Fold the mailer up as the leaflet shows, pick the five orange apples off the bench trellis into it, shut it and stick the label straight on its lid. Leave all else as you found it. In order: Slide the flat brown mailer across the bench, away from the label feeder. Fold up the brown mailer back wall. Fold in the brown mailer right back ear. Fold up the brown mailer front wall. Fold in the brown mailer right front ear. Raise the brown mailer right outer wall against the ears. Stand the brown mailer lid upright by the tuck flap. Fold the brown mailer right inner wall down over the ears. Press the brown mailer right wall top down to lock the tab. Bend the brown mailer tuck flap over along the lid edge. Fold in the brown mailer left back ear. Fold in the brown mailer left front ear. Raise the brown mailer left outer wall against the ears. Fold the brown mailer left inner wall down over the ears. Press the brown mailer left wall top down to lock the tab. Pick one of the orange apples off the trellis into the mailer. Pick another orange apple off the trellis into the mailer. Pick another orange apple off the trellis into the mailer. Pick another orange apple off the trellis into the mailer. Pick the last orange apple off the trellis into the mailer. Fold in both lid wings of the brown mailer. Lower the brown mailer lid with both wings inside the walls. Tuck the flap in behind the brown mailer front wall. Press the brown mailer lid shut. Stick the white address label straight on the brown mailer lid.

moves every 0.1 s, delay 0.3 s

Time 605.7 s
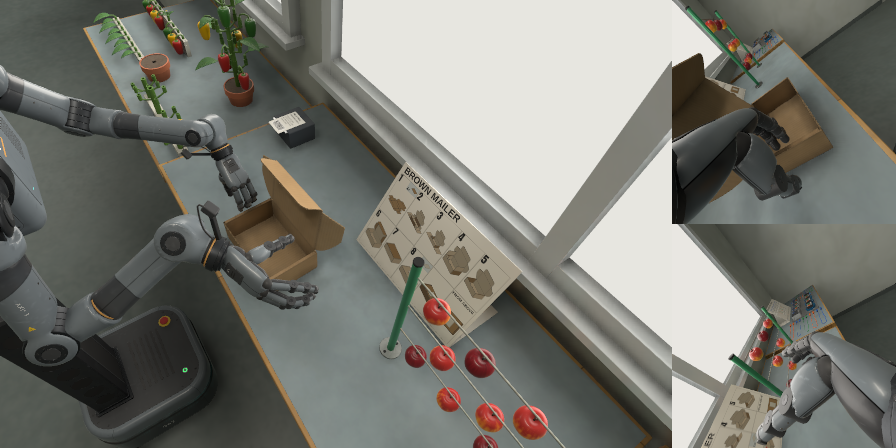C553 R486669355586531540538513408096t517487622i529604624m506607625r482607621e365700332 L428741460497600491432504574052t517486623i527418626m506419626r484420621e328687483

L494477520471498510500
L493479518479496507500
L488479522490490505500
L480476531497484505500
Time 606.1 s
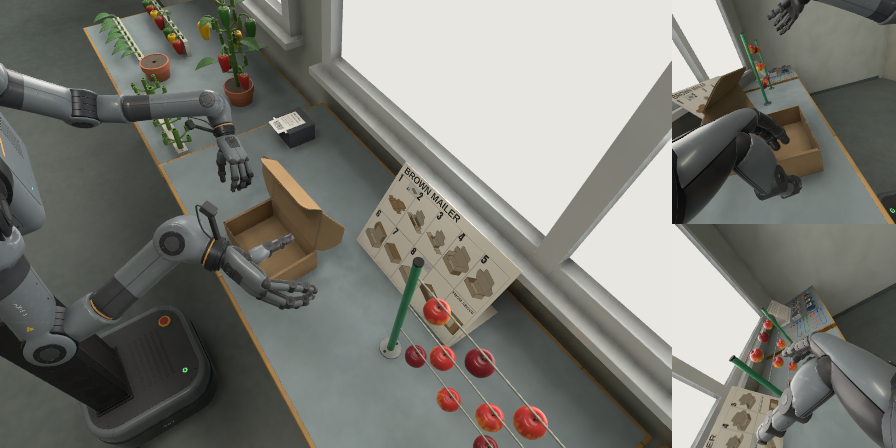C553 R486669355586531540538513408096t517487622i529604624m506607625r482607621e365700332 L424730468484585449428525564050t517486623i527421625m506420625r484420621e333682486

L474469540499479506500
L471464547499476506500
L471463549498476506500
L472463548498476507500
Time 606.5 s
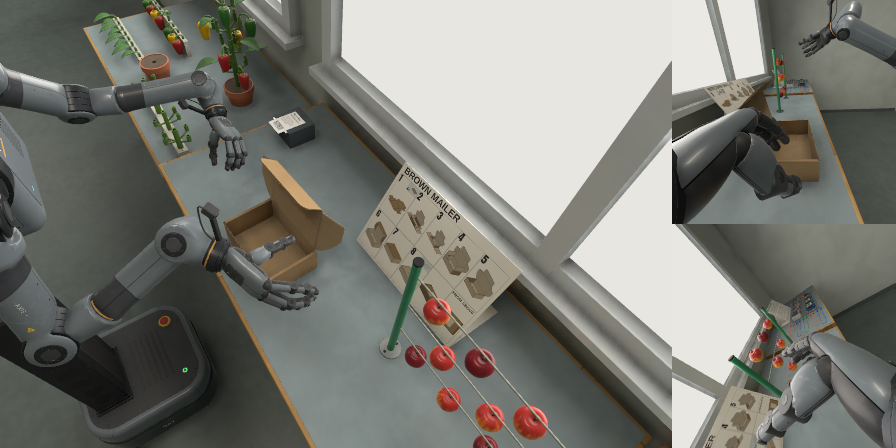C553 R486670355586531540538513408096t517487622i529604624m506607625r482607621e365700332 L417719481491579439413524544050t517486623i527421625m506420625r484420621e319683492

L473463548499475507500
L472463547499475506500
L471463547498476506500
L471463548499475506500
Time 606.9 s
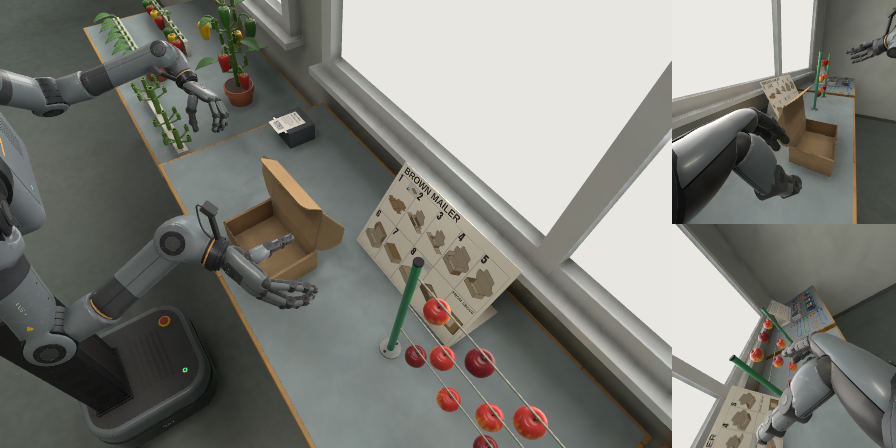C553 R486670355586531540538513408096t517487622i529604624m506607625r482607621e365700332 L404702503507578437401515508050t517486623i527421625m506420625r484420621e299681497

L472463548499475506500
L475466544499478506500
L480472535499482505500
L486481524499487504500
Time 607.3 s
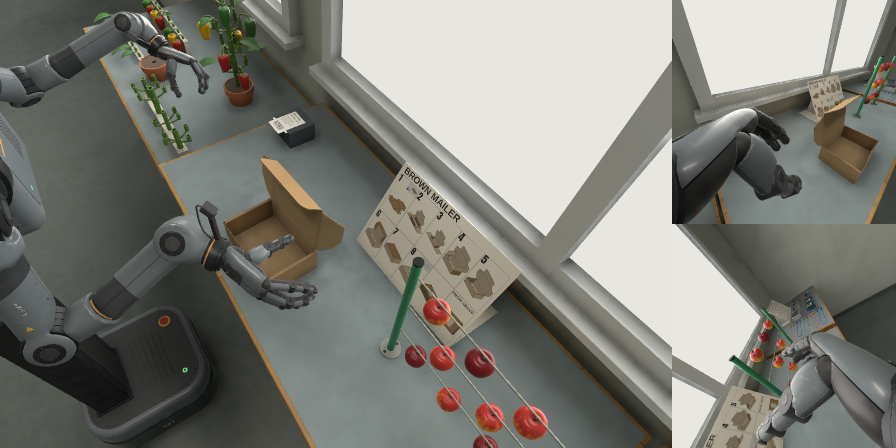C553 R485669355586531540538513408096t517487622i529604624m506607625r482607621e365700332 L392686524523578442405506470050t517486623i527421625m506420625r484420621e284674500

L494491510
L499498502
hold
hold
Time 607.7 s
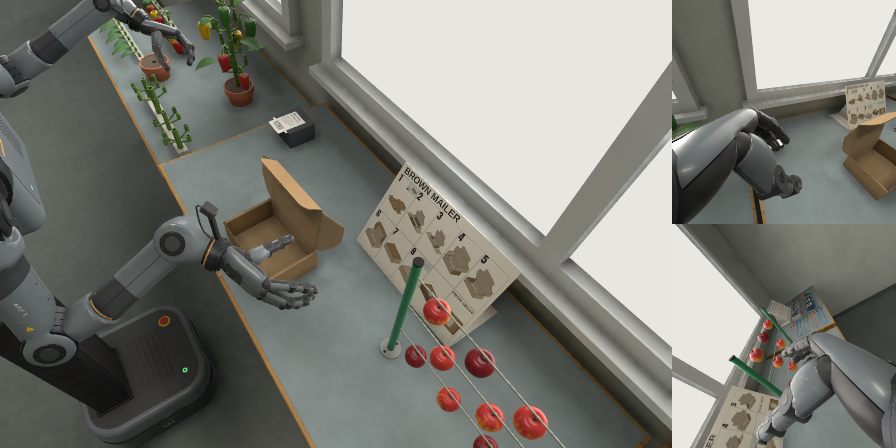C553 R485669355586531540538513408096t517487622i529604624m506607625r482607621e365700332 L386677535530579446412500452050t517486623i527421625m506420625r484420621e280670502

hold
hold
L498500500
hold
L499500499
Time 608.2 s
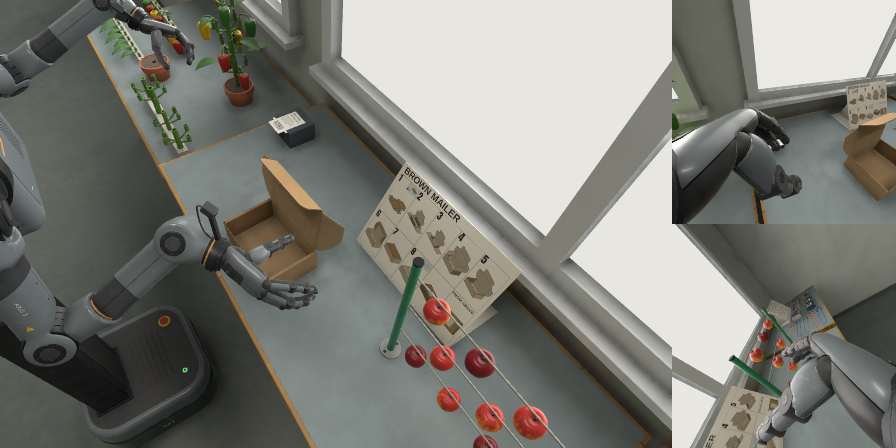C553 R486669355586531540538513408096t517487622i529604624m506607625r482607621e365700332 L386677535530579446412500452050t517486623i527421625m506420625r484420621e280670502

hold
hold
hold
B500500504
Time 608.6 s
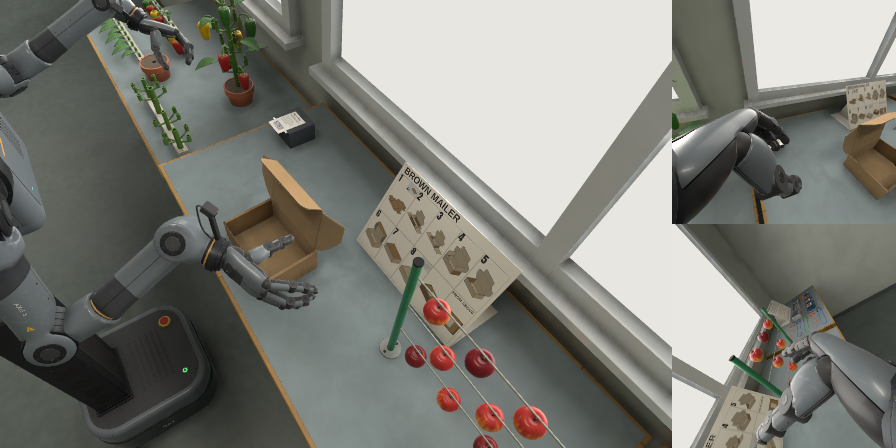C553 R486669355586531540538513408096t517487622i529604624m506607625r482607621e365700332 L385677534530579446412500452050t517486623i527421625m506420625r484420621e279670502

B500500512
B500500522
R499499501 L498500501 B500500532
R499499502 B500500542
B500500550
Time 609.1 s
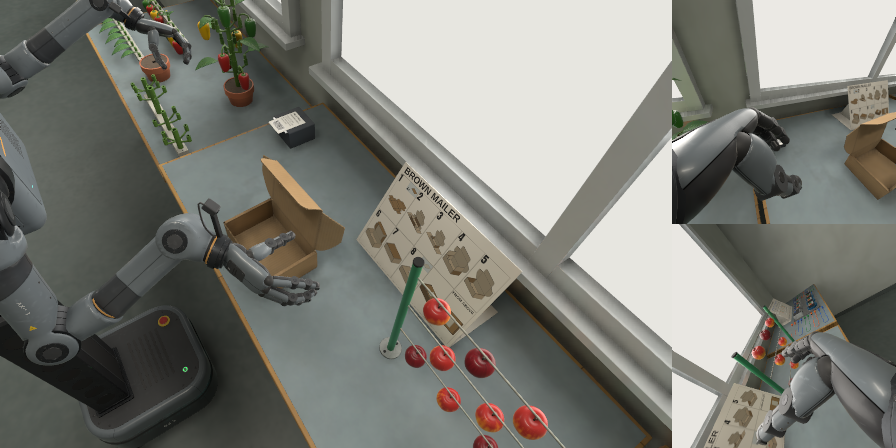C553 R487670360585531543541513410096t517487622i529604624m506607625r482607621e367700334 L381677536531579447414500450050t517486623i527421625m506420625r484420621e276670500

L499500501 B500500556
R500500500 B500500562
R500500500 L499499500 B500500569
L499499500500499500500 B500500573
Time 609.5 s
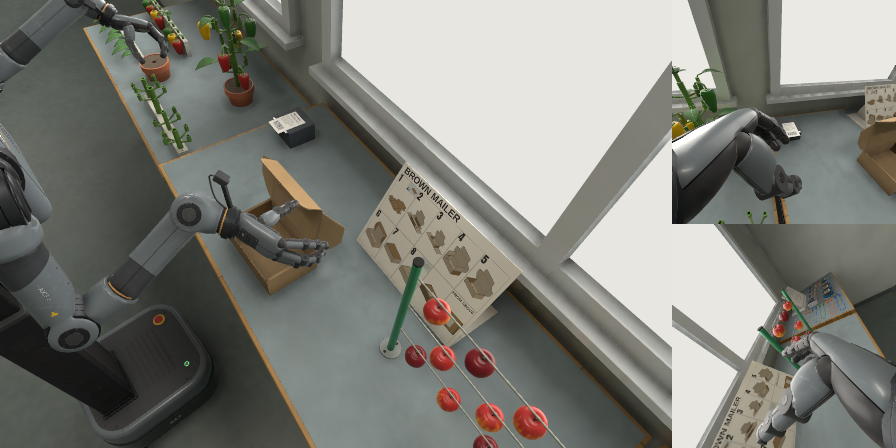C553 R489669386578531555553513416096t517487622i529604624m506607625r482607621e374700342 L358677545539579452422500438050t517486623i527421625m506420625r484420621e260670493

R499499501 L499500500 B500500577
B500500579
R500500500 B500500581
B500500581
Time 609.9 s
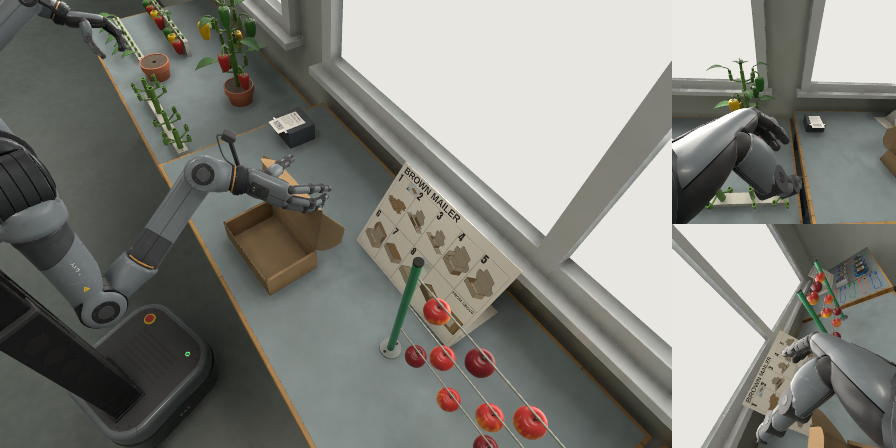C553 R485669423564531570570513430096t517487622i529604624m506607625r482607621e383700356 L323677550548579462438500422050t517486623i527421625m506420625r484420621e238670478

B500500580
B500500577
B500500573
B500500568
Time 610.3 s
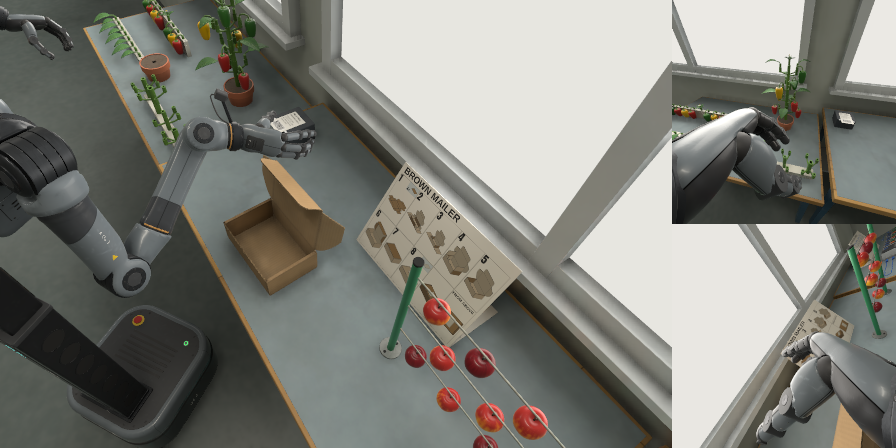C553 R472669464545531584585513449096t517487622i529604624m506607625r482607621e389700373 L284677547556579475459500409050t517486623i527421625m506420625r484420621e219670457

B500500563
B500500556
R501500499 B500500548
B500500539
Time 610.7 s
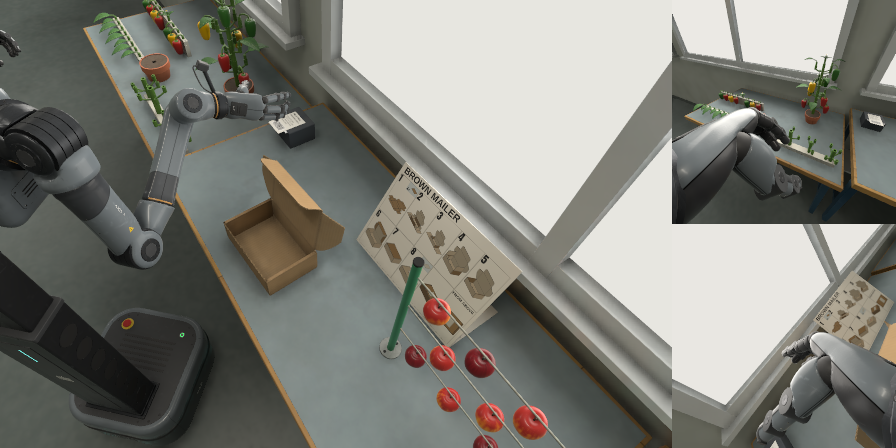C553 R452669495527531591594513468096t517487622i529604624m506607625r482607621e391700389 L251677537560579487479500402050t517486623i527421625m506420625r484420621e207670435

R501500499 L502500500 B500500530
R501500499 B500500521
B500500511
R502500499 L502499501500501500500 B498500503
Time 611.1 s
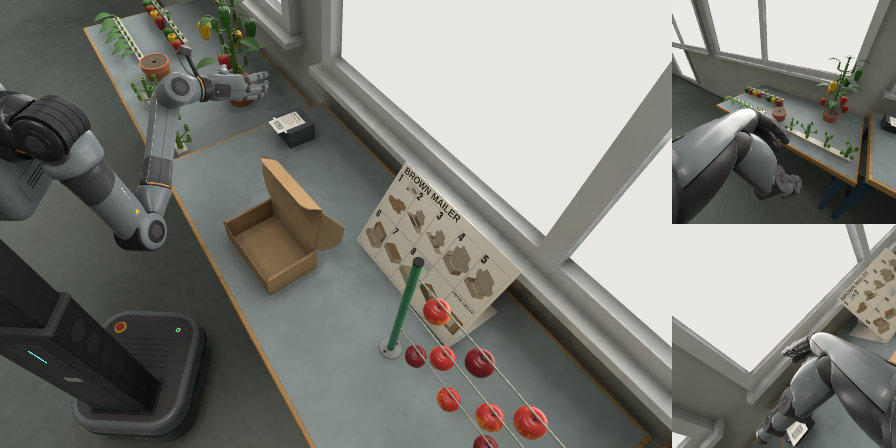C553 R438669511515531594597513480096t517487622i529604624m506607625r482607621e390700398 L233677527562579495491500400050t517486623i527421625m506420625r484420621e202670421

B492500496
B484500491
B474500486
B465501482
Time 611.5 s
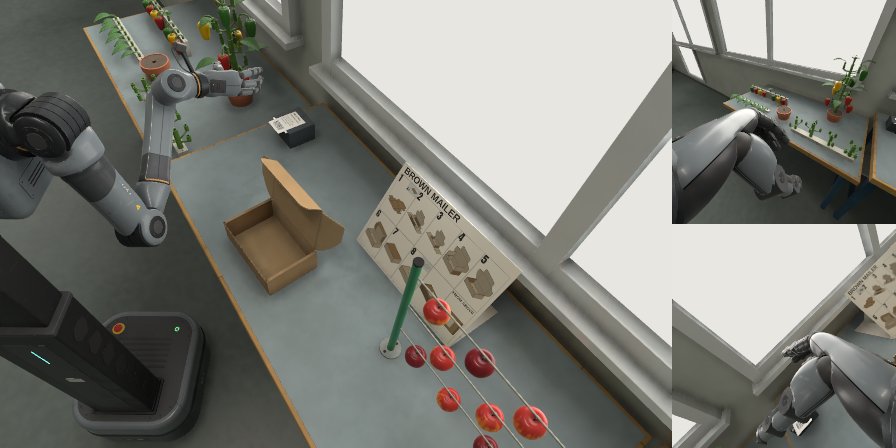C553 R436670512513531594597513482096t517487622i529604624m506607625r482607621e390700397 L231677525562578495492500400050t517486623i527421625m506420625r484420621e201670418

B456501479
R500499496 B449501477
B443501475
R500499498 B439502471
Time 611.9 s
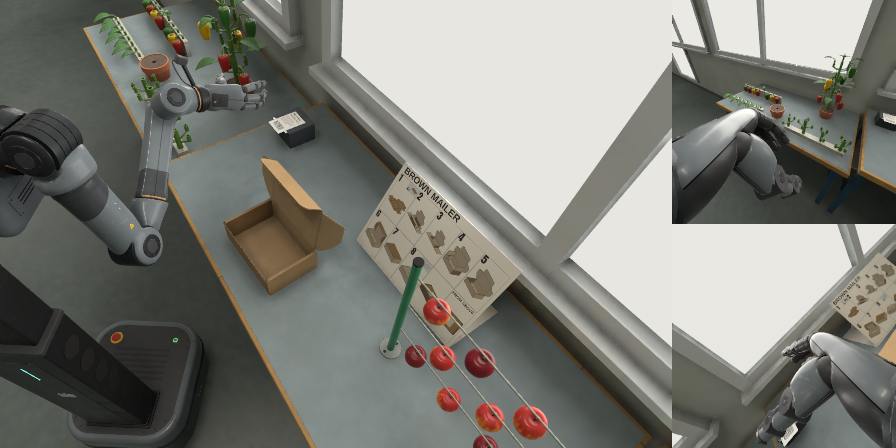C553 R442669490518531593596513477096t517487622i529604624m506607625r482607621e390700379 L238677514561579492487500401050t517486623i527421625m506420625r484420621e203670409

L500500499 B435502469
B433502469
B432502469
B432502469
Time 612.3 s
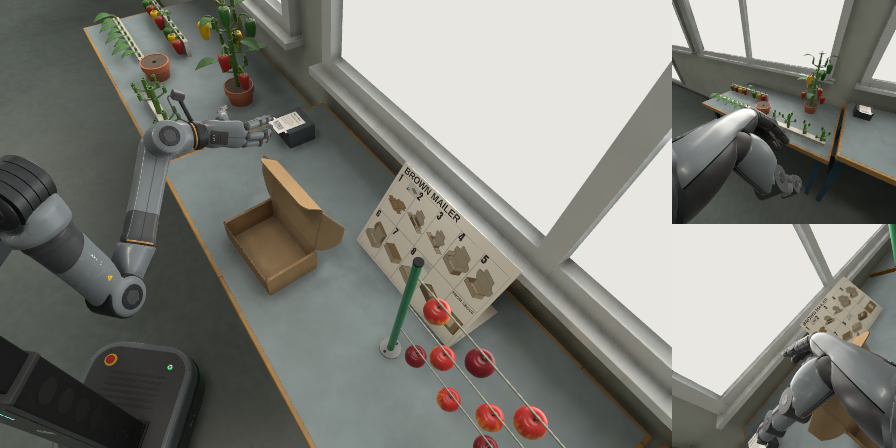C553 R450669452526531591594513469096t517487622i529604624m506607625r482607621e388700346 L248677494560579487479500402050t517486623i527421625m506420625r484420621e204670392

B434502470
B437502471
B441502473
B446501476
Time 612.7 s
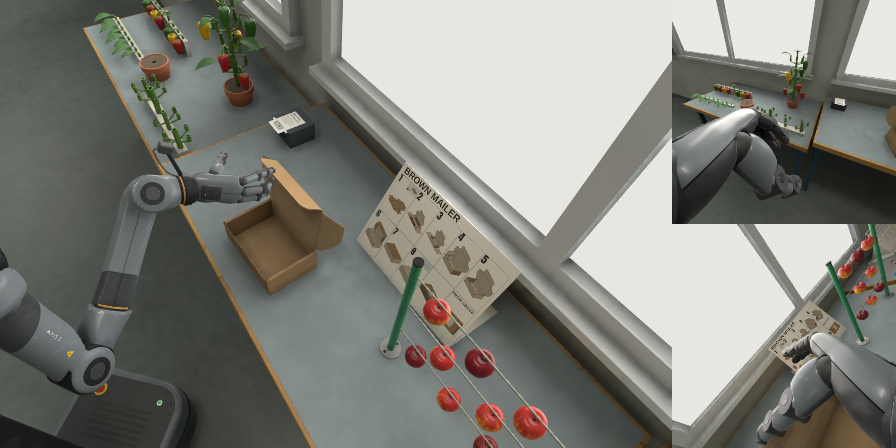C553 R454669409534531589591513460096t517487622i529604624m506607625r482607621e382700310 L257677470559579481470500405050t517486623i527421625m506420625r484420621e203670373

B453501480
B461501482
R499501504 L499501503 B469501486
L500501503 B478501491
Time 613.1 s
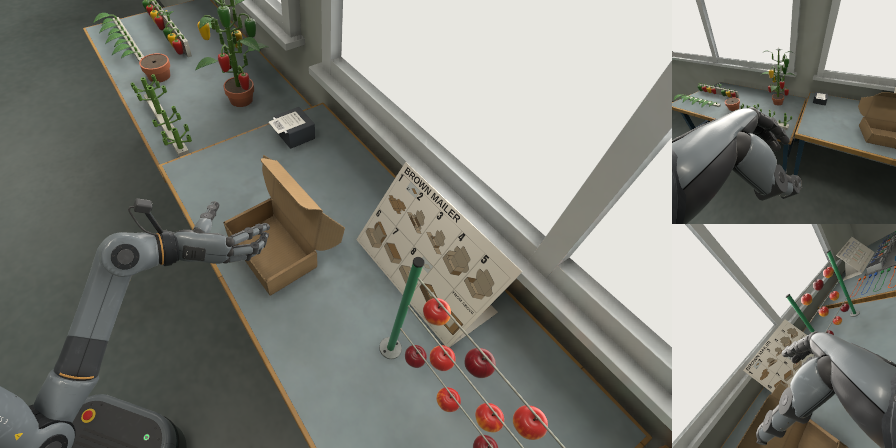C553 R454669374541531586587513453096t517487622i529604624m506607625r482607621e375700281 L262677450557579477462500407050t517486623i527421625m506420625r484420621e201670358

B488500496
R501501503 B498500497
B508500490
B519500477
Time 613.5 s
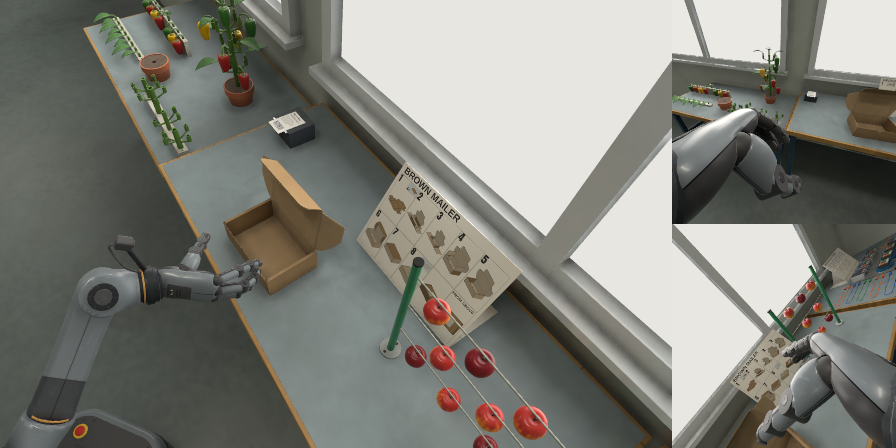C553 R453669360544531584586513450096t517487622i529604624m506607625r482607621e371700269 L264677441557579475459500409050t517486623i527421625m506420625r484420621e200670352

R503502502 L503502503 B529499461
B539498448
R504503501 L505501503 B547498440
B553497435
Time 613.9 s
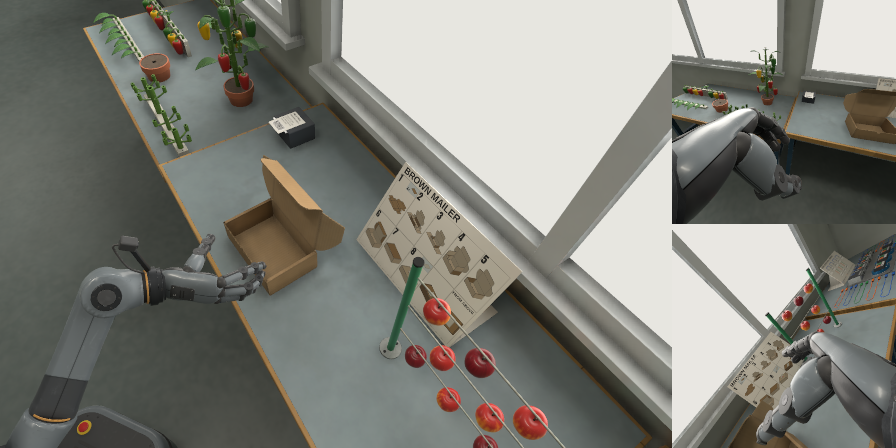C553 R459669358549531582583513446096t517487622i529604624m506607625r482607621e373700272 L275677450555578472454501411050t517486623i527421625m506420625r484420621e207670364

L502501501 B558496428
R501501500500501500500 B561495424
L502499499 B563495424
B562495426
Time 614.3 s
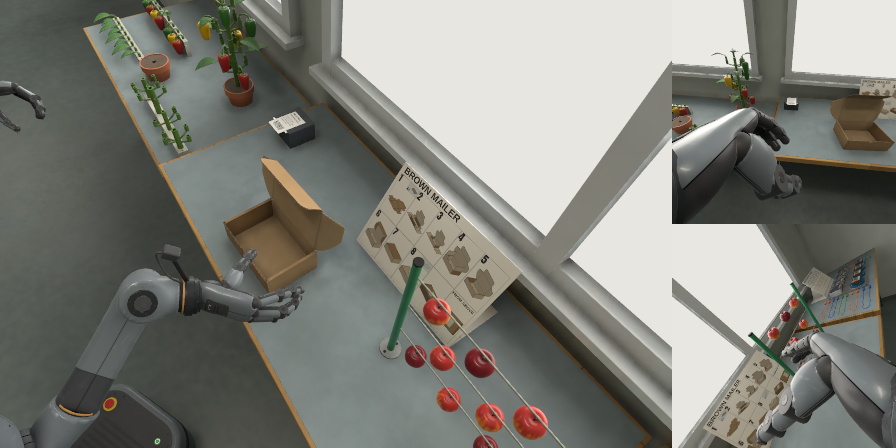C553 R480669346564531571571513430096t517487622i529604624m506607625r482607621e378700278 L318677472549578461438500422050t517486623i527421625m506420625r484420621e234670401

L502500499 B558496431
B554496437
B548497444
R498498498 B539498454
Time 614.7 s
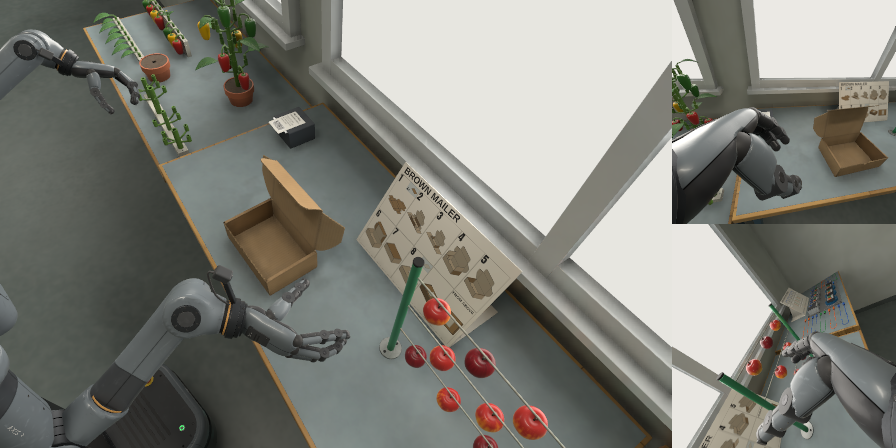C553 R502670327578531553552513416096t517487622i529604624m506607625r482607621e386700284 L373678487538578451422500438050t517486623i527421625m506420625r484420621e274670437

R498498499 L497498498 B530498466
L496498499 B520499478
L495498499 B509499491
R496498500
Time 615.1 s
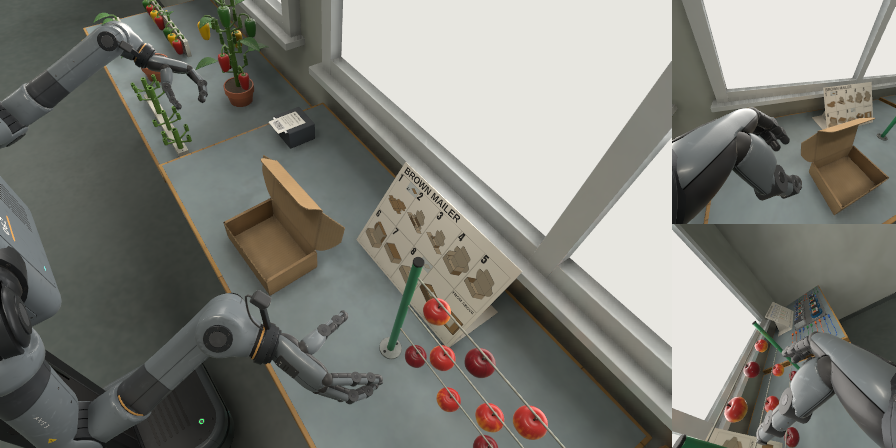C553 R514670312586531541539513409096t517487622i529604624m506607625r482607621e393700287 L410678490530579446413500451050t517486623i527421625m506420625r484420621e304670455

hold
hold
R501501500500499500500
L503501501
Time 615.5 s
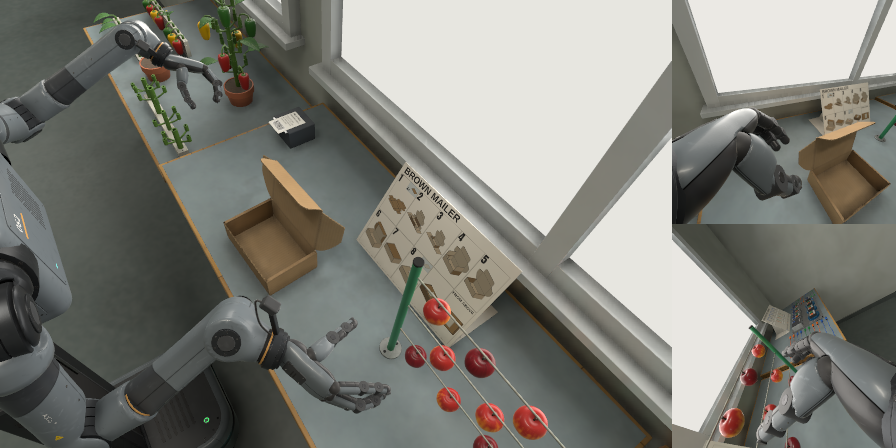C553 R514669311586531540538513408096t517487622i529604624m506607625r482607621e394700288 L413677490530579446413500452050t517486623i527421625m506420625r484420621e307670457

hold
hold
hold
hold
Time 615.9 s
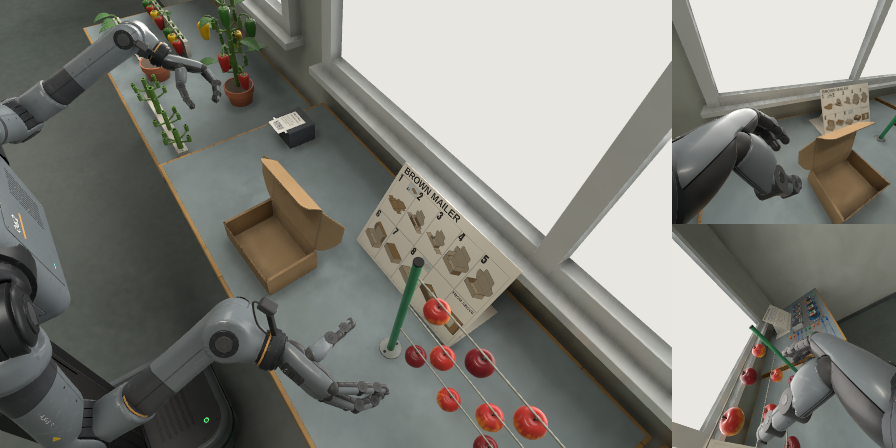C553 R515670311586531541538513409096t517487622i529604624m506607625r482607621e394700288 L414677490530579446412500452050t517486623i527421625m506420625r484420621e308670457

B500500500
R501503500 L501503500
R501507500e500507500 L500507500e500507500
R500513500e501514500 L500513500e500514500
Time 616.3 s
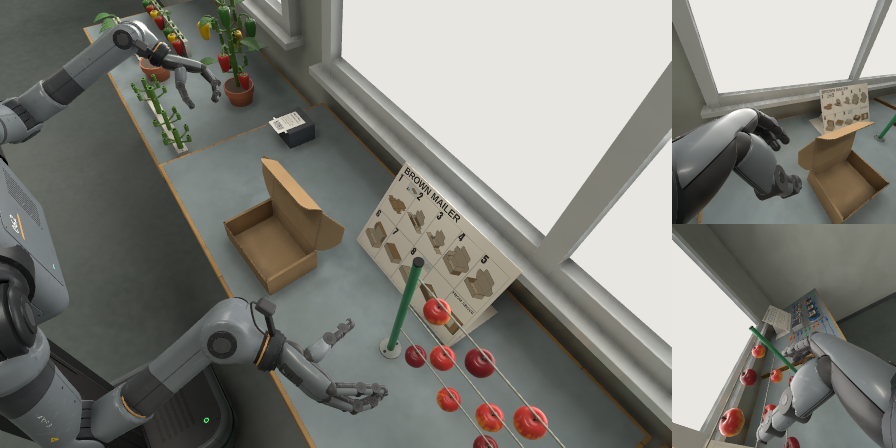C553 R514669311586531541538513409096t517487622i529604624m506607625r482607621e393700288 L413677490530579446412500452050t517486623i527421625m506420625r484420621e308670457

R499518500e500519500 L500518500e500519500
R500522500e498520500 L500522500e500521499
R500525500e497521501 L500525500e499522499
R500523500e498521501 L500523500e500521500
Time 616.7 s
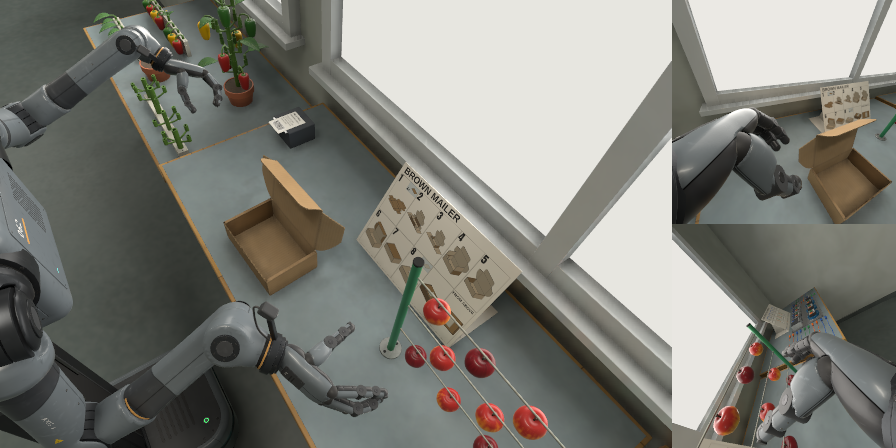C553 R514675311586531540538513409096t517487622i529604624m506607625r482607621e393705288 L413683490530579446412500452050t517486623i527421625m506420625r484420621e308675457

R500520500e500520500 L500520500e500520500
R500520500e500520500 L500519500e500520500
R500520500e500520500 L500520499e500520500
R500519500e501520500 L500519499e500520500
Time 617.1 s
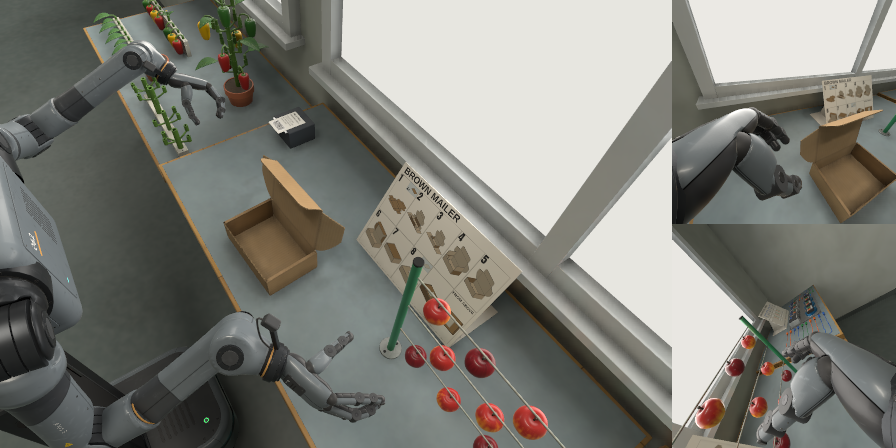C553 R514685311586531541538513409096t517487622i529604624m506607625r482607621e392714288 L413693490530579446412500452050t517486623i527421625m506420625r484420621e308684456

R500519500e501520500 L500519500e500520500
R500520500e500520500 L500520500e500520500
R500520500e499520500 L500520500e500520500
R500520500e500520500 L500520500e500520500
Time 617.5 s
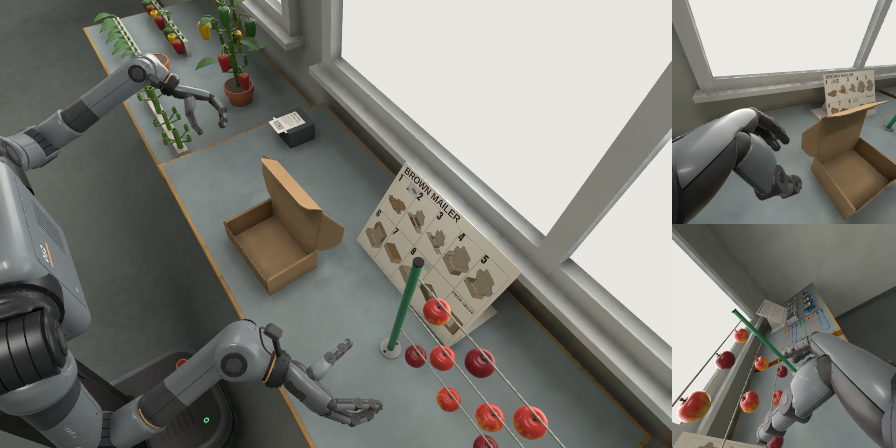C553 R514694311586531541538513409096t517487622i529604624m506607625r482607621e393723288 L413702490530579446412500452050t517486623i527421625m506420625r484420621e308693456

R500520500e500520500 L500519500e500520500
R500520500e500520500 L500519500e500520500
R500519500e500520500 L500519500e500519500
R500519499e500520500 L500520500e500519500
